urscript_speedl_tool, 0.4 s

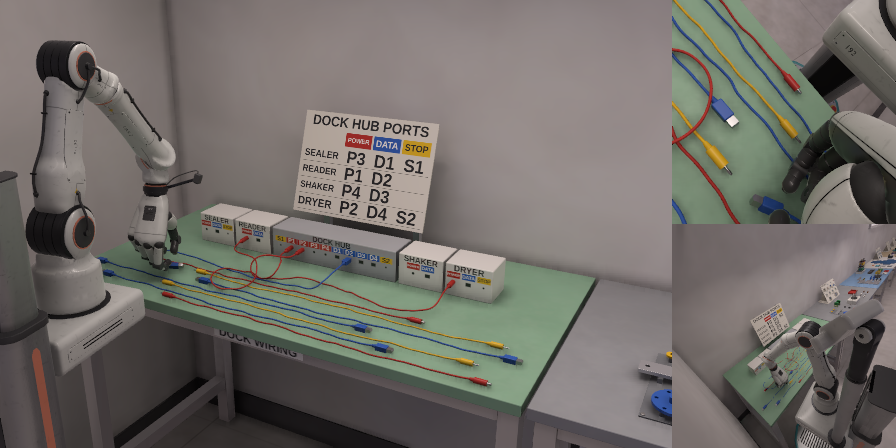R -461 799 1887, 11 90 43, -23 44 -87, 9, tips 25 45 155, 25 89 157, 9 62 105, -14 57 94, -30 55 85. Base. Camera 831, 0 35 94, 100 1 0

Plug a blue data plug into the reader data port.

speedl(in_tool([-0.029, -0.024, -0.009, -0.69, 0.05, 0.13]), a=5)
rq_move(237)
set_thumb([0.000, 0.000, 0.000])
set_index([0.000, 0.000, 0.000])
set_middle([0.000, 0.000, 0.000])
set_ring([0.000, 0.000, 0.000])
set_little([0.000, 0.000, 0.000])
set_base([0.000, 0.000, 0.000])
